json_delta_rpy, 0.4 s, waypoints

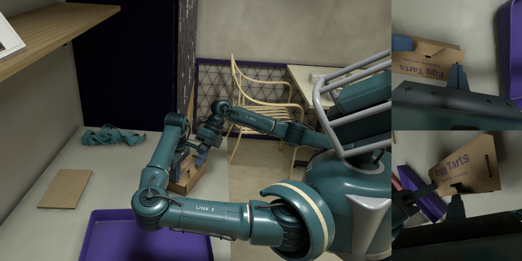R 479 145 83, -17 55 -82, 24 -78 -57, 0. L 473 248 68, 0 -1 -100, -44 90 -1, 1. Base. Camera -232 721 735, 69 -53 -49, -59 -80 4

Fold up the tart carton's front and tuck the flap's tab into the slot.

{"right": {"position": {"x": 7.0, "y": 3.8, "z": -2.6}, "rotation": {"roll": 0.3, "pitch": -0.4, "yaw": -6.2}}, "left": {"position": {"x": -1.3, "y": -0.7, "z": -2.5}, "rotation": {"roll": 0.2, "pitch": 0.2, "yaw": -0.7}, "grip": 0.00}, "base": {"forward": -0.1, "left": 0.0, "turn_left": 0.0}}
